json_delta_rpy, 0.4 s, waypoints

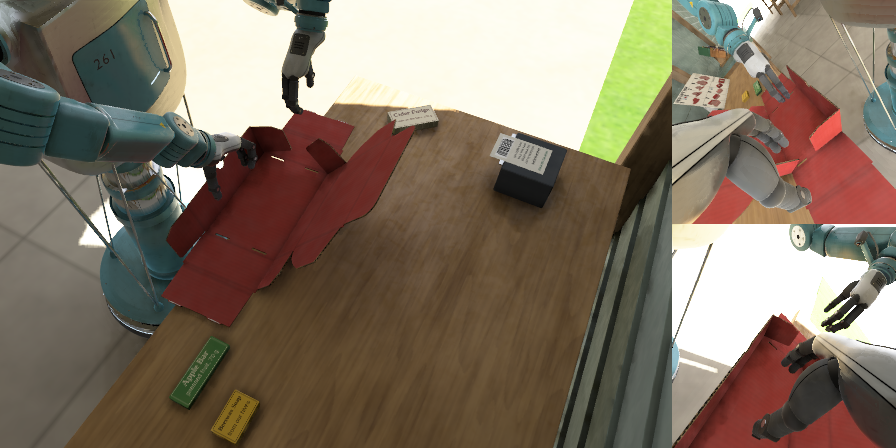R 370 -46 885, 10 0 -99, 8 100 1, 80, tips 15 0 125, 21 94 125, 4 94 125. L 410 182 932, 7 8 -99, -7 99 8, 62, tips 15 -8 124, 21 -84 125, 4 -86 125. Base. Camera 857 -576 1689, -26 52 -81, 90 43 0

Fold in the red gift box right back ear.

{"right": {"position": {"x": 20.2, "y": -45.6, "z": 24.0}, "rotation": {"roll": -0.7, "pitch": -3.5, "yaw": 0.2}, "thumb": {"thumb_x": 0.1, "thumb_y": 0.0, "thumb_z": 0.0}, "index": {"index_x": 0.2, "index_y": 0.7, "index_z": 0.1}, "middle": {"middle_x": 0.0, "middle_y": -0.5, "middle_z": 0.0}}, "left": {"position": {"x": 6.5, "y": -48.7, "z": -2.9}, "rotation": {"roll": -1.5, "pitch": 0.2, "yaw": -2.1}, "grip": 0.62, "thumb": {"thumb_x": 0.0, "thumb_y": -2.4, "thumb_z": 0.0}, "index": {"index_x": 0.0, "index_y": -0.2, "index_z": 0.0}, "middle": {"middle_x": 0.0, "middle_y": 1.5, "middle_z": 0.0}}}
